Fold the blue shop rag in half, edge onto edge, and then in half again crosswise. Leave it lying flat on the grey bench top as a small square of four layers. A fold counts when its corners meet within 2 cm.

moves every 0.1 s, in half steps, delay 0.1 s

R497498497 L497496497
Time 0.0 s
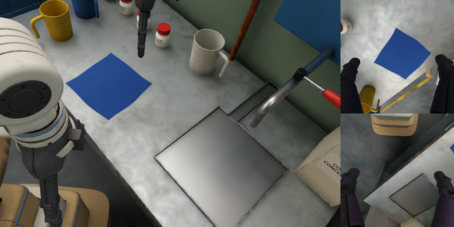C557 R468605288500600500506500600126t500426646i500574647e430521238 L494620390500600500494500400126t500575646i500426647e440537400

R497504497e513512500 L497502497e502500494
R498516499e529530494 L498516499e500502484
R498532499e538550493 L498532499e500512479
R500546497e541562496 L497544497e501522480
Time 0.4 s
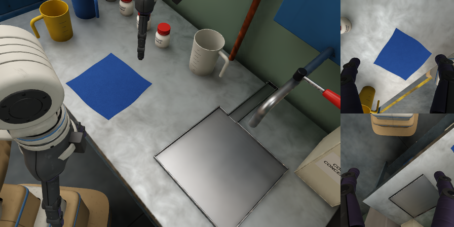C557 R468608288500600500506500600126t500426646i500574647e433524237 L494623390500600500494500400126t500575646i500426647e440537398

R497550497e539564497 L497548497e503528484
R496542499e531560501 L497542497e503530487
R497536497e524556502 L497534497e502528489
R497536497e526558504 L496532499e502528486
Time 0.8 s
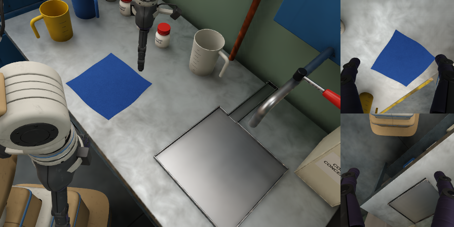C557 R468619288500600500506500600126t500426646i500574647e441537235 L494634390500600500494500400126t500575646i500426647e440542395

R497528497e524558505 L497526500e500526484
R497512497e518546507 L498512499e499514483
Re511524509 Le500504487
hold
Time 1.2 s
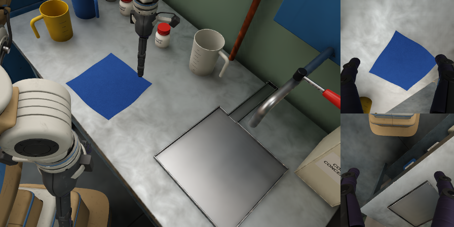C557 R468624288500600500506500600126t500426646i500574647e446549235 L494639390500600500494500400126t500575646i500426647e439547392

hold
hold
R502506504509516505500t500502500i500498500e515506486 L496500502500492500500t500498500i500503500e504510511
R504512511518530513500t500512500i500488500 L490502505500482500500t500488500i500512500e500516521
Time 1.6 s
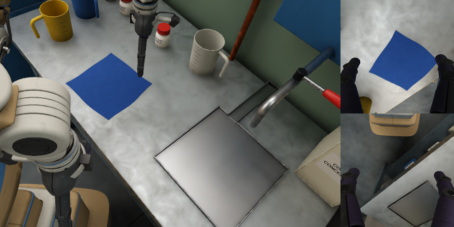C557 R468624288500600500508500600126t500426646i500574647e447549236 L494639390500600500494500400126t500574646i500426647e439547391

R504516514521536515500 L489502506500480500500t500488500i500512500e499520526
R504518517521536513500t500510499i500490499 L489502506500480500500t500490500i500511500e498522527
R504520520521536513500t500507499i500490499 L487504510501480498500t500493500i500511500e498524527
R504522522521536513500t500506500i500489500 L485506511500480500500t500495500i500511500e499524526
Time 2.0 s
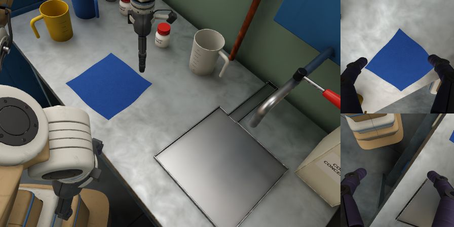C557 R470628293491598517535487593104t500439646i500560647e455555228 L492640392500600500510500400104t500561646i500441647e438551397

R505524525521534513500t500505500i500488500 L485506511500480500500t500495500i500511500e499518520
R508526528521534513500t500506500i500488500 L484508513502480501500t500494500i500511500e498512514
R508528528522536514500t500507500i500488500 L484508513502480501500t500493500i500511500
R506528529522536514500t500508500i500488500 L484508513500480500500t500492500i500511500
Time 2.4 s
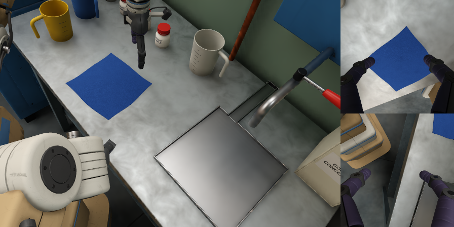C557 R471634299489593534560479577081t500447646i500545646e464566222 L489642395500600500525500403082t500553647i500454647e436554402

R508530531522536514500t500508500i500495500 L483510514500480500500t500492500i500510500
R507530532521536513500t500508500i500495500 L483510514500480500500t500492500i500505500
R507532532521536513500t500508500i500496500 L484512513500480500500t500492500i500504500
R508532531521536513500t500509500 L484514513501480498500t500492500
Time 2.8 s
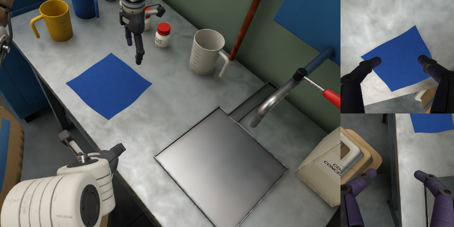C557 R473641307491585552581476554063t500457646i500537647e470579217 L486645398500600499540499408062t500543647i500464647e433557405

R508530531521536513500t500508499i500487498 L485514511503480500500t500497500i500508499
R505528531521536513500t500504500i500499500 L487514510502480501500t500487497i500522494e499506504
R505528528521534513500 L488514508500482500500t500494499i500506499
R505528528521534513500e504586498 L489512506500482500500t500499500i500492501
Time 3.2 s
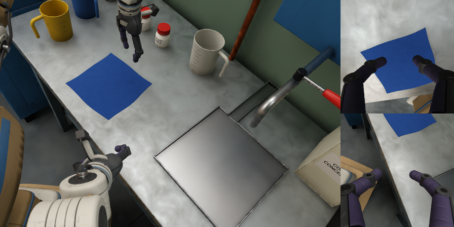C557 R476648315499576566594479526048t500466646i500530646e474593214 L483649401500600500553500415037t500532645i500478644e431559408

R505526528522536514500e497618503 L489514506500480500500t500504501
R502524525524536512500e485632508 L490514505500480500500
R503522521522536511500e473630513 L495514503500480500500
R504518520519536511500e464614517 L496512502500480500500
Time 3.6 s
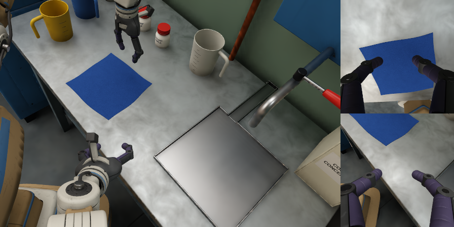C557 R477654322510564576599488497051t500466646i500533647e473616215 L482653403500600500565500424051t500534646i500467646e430562410

R501518517521538513500e460600516 L496510499501480498500
R500516513519536511500e458586512 L496508499501480498500
R499508507512520508500e472550508
L498498499500496500500
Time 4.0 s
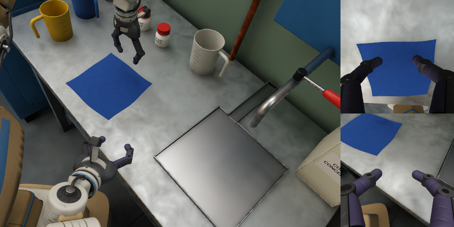C557 R478658325525555580596500471051t500466646i500534647e465638218 L481655403500600500576500435051t500534646i500466646e430564412

hold
hold
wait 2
R497496497 L495496496
R496494499 L494494498
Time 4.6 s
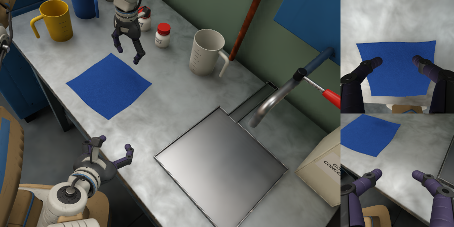C557 R478658326525555580595500470051t500466646i500534647e463640218 L481655403500600500576500435051t500534646i500466646e431564412

R496494499
L497496497
hold
hold
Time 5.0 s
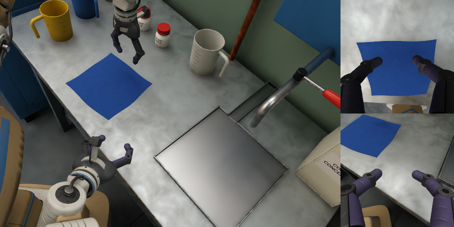C557 R478657326525555580595500470051t500466646i500534647e463640218 L481655403500600500576500435051t500534646i500466646e430564412

L497502500
L497514500
L497528500
L496536502
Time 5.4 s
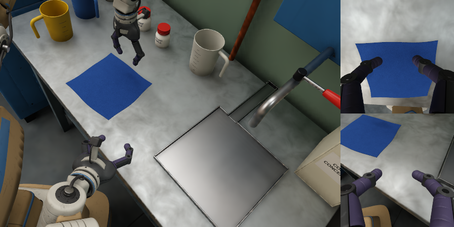C557 R478657326525555580595500470051t500466646i500534647e463640218 L481658403500600500576500435051t500534646i500466646e431565412

L497538503
L497534500
L498528499
L498514499
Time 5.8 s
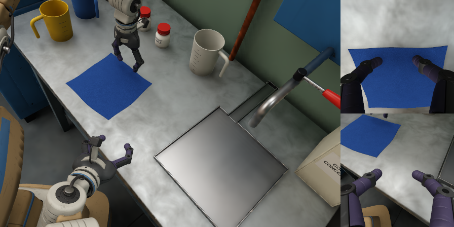C557 R478657326525555580595500470051t500466646i500534647e463640218 L481666404500600500576500435051t500534646i500466646e433570414

L497504497
L497502497
L498502499
L498502499
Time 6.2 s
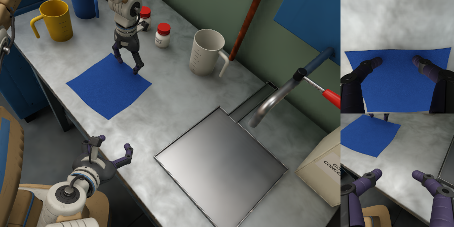C557 R478657326525555580595500470051t500466646i500534647e463640218 L481669404500600500576500435051t500534646i500466646e434571414

L497502497
hold
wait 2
L498498499
L498502499
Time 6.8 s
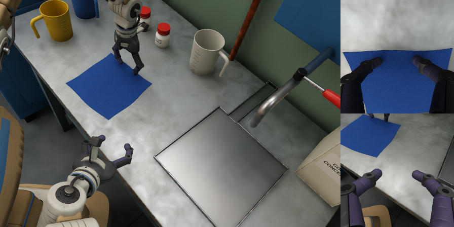C557 R478657326525555580595500470051t500466646i500534647e463640218 L481670404500600500576500435051t500534646i500466646e434571414

L498502499
L496502499
hold
hold
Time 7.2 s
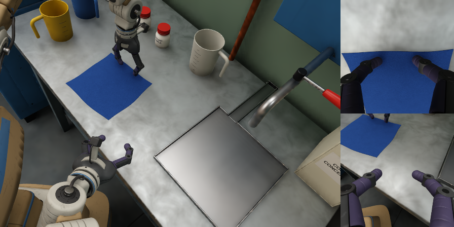C557 R478657326525555580595500470051t500466646i500534647e463640218 L481670404500600500576500435051t500534646i500467646e435572414

R499500502 L503502490500494500500i500499501
R499504504e489514509 L507502480500490500500
R502506507e485522514 L509502471500488500500
R502506507501502498500e487518512 L511502469500486500500t500501501
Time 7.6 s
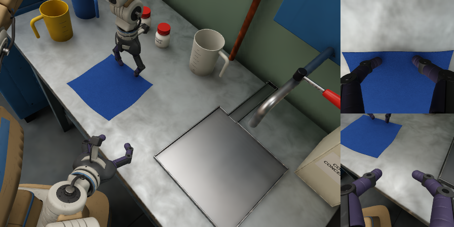C557 R478658326525555580595500470051t500466646i500534647e462641219 L482670402500600500579500438052t500534646i500466646e436571413

R501508508e488516511 L512502465498486499500t500502501
R502510510e487516512 L514504462498488499500
R502510510e485516514 L515504458498488499500
R503512508e487514512 L517504456497486500500t500503500
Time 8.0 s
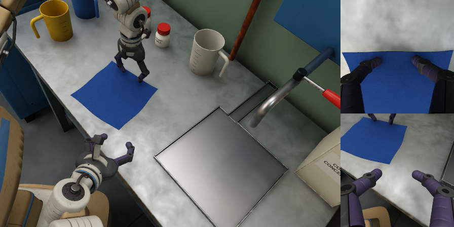C557 R479660329526554580595500469051t500466646i500534647e459645221 L485670395500600501584500446051t500533646i500465646e442570410

R502512510e489510509 L517504456499486502500
R501512508e493506508 L517504456500486500500
R501512508 L517502456498486499500t500503501
R502512507 L514502459498488499500
